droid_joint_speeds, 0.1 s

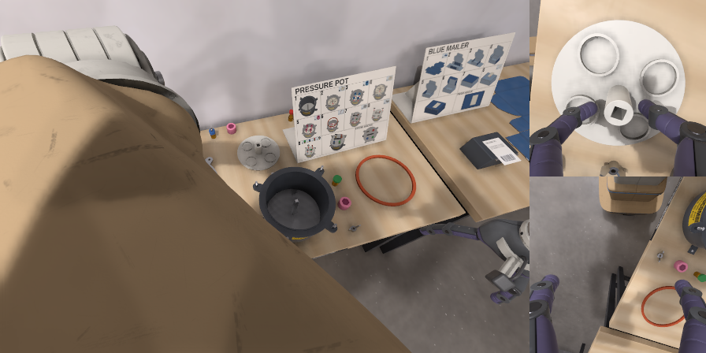R joints 99 4 -108 83 -74 11 79, 398 -93 348, 0 0 -100, 0 100 0, 126, tips 0 -74 146, 0 74 147. L joints -11 51 -115 92 41 -40 -9, -132 354 44, 0 0 -100, -4 100 0, 46, tips 0 31 146, 0 -31 147. Torso joints 730. Base. Head 55 60. Camera 51 57 803, 29 41 -87, 82 -57 0

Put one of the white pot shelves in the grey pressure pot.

[0.00, 0.00, 0.00, 0.00, 0.00, 0.00, 0.00, 0.00, 0.000, 0.000, 0.000, 0.000, 0.000, 0.000, 0.00, 0.00, 0.00, 0.00, 0.00, 0.00, 0.00, 0.71, 0.000, -0.025, 0.000, 0.000, 0.027, 0.000, 0.000, 0.000, 0.000, 0.00, 0.00, 0.00]
